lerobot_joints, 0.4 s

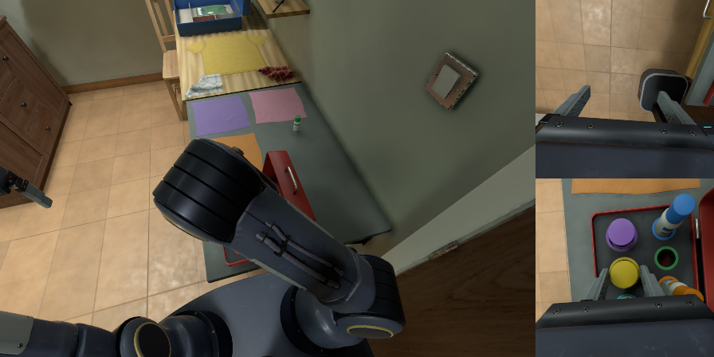R joints -65 64 -35 119 14 -2 30, 409 6 826, 43 1 -90, 0 -100 0, 49. L joints 20 15 -6 82 -17 75 -23, 419 460 1073, 0 0 -100, 0 -100 0, 110. Torso joints 530. Base. Head -15 55. Camera 42 -17 1533, 55 -15 -82, -26 -97 0
{"right_j1.pos": -65.2, "right_j2.pos": 64.0, "right_j3.pos": -34.9, "right_j4.pos": 119.3, "right_j5.pos": 14.4, "right_j6.pos": -2.0, "right_j7.pos": 30.0, "right_grip.pos": 45, "left_j1.pos": 20.4, "left_j2.pos": 14.5, "left_j3.pos": -6.0, "left_j4.pos": 82.1, "left_j5.pos": -17.0, "left_j6.pos": 75.1, "left_j7.pos": -22.9, "left_grip.pos": 100, "t1.pos": 530.0, "forward.pos": 0.0, "left.pos": 0.0, "turn_left.pos": 0.0, "pan.pos": -15.1, "tilt.pos": 55.1}

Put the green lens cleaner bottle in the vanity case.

{"right_j1.pos": -70.3, "right_j2.pos": 56.8, "right_j3.pos": -40.2, "right_j4.pos": 120.3, "right_j5.pos": 13.2, "right_j6.pos": 5.9, "right_j7.pos": 28.8, "right_grip.pos": 45, "left_j1.pos": 20.4, "left_j2.pos": 14.5, "left_j3.pos": -6.0, "left_j4.pos": 82.1, "left_j5.pos": -17.0, "left_j6.pos": 75.1, "left_j7.pos": -22.9, "left_grip.pos": 100, "t1.pos": 530.0, "forward.pos": 0.2, "left.pos": 0.0, "turn_left.pos": 0.0, "pan.pos": -15.1, "tilt.pos": 55.1}
